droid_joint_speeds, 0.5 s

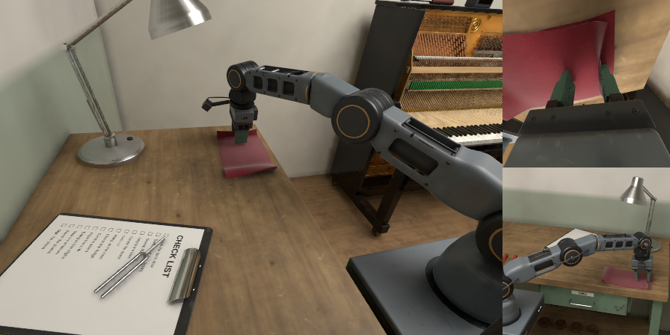R joints -32 66 30 -4 78 -57, 627 336 26, 12 0 -99, 99 -2 12, 44. Torso joints 405. Camera -117 518 412, 80 -24 -55, -25 -97 6

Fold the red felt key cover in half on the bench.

[0.00, 0.01, -0.05, 0.00, 0.04, 0.00, 0.05, 0.000]
